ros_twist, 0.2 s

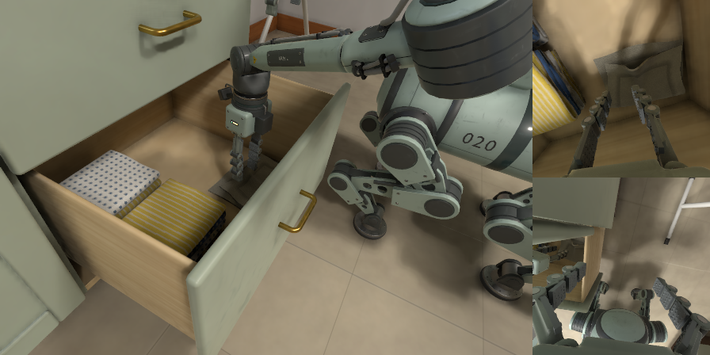R 551 73 345, 0 0 -100, 0 -100 0, 116. L 479 339 87, 0 0 -100, -15 -99 0, 40. Camera 236 795 545, 28 -67 -68, -88 -47 10

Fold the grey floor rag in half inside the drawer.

right_twist: {linear: {x: 0.000, y: 0.000, z: 0.000}, angular: {x: 0.00, y: 0.00, z: 0.00}}
right_gripper: {position: 0.116}
left_twist: {linear: {x: 0.112, y: 0.037, z: -0.139}, angular: {x: 0.00, y: 0.00, z: 0.00}}
left_gripper: {position: 0.030}
